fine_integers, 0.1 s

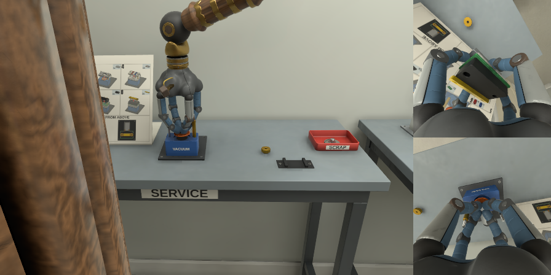R 641 -216 90, 0 0 -100, 91 42 0, 7, tips 0 -13 177, 14 -1 177, 0 13 178, -14 0 177. L 720 131 165, 0 0 -100, -99 14 0, 37, tips 0 32 176, 51 1 178, 0 -24 172, -52 1 177. Base. Camera -231 -221 465, 90 -7 -43, -9 -100 -2
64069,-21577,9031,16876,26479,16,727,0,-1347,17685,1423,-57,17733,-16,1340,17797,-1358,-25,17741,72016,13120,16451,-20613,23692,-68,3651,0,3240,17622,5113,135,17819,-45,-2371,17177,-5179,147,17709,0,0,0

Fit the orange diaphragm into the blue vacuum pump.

64045,-21469,8441,16872,26475,7,0,0,265,16656,-1088,42,16079,-33,-1280,16020,1161,40,16060,72005,13110,16592,-20607,23683,-58,2165,0,2627,17394,2108,337,16517,-45,-2071,17077,-2283,553,16609,1,2,-3
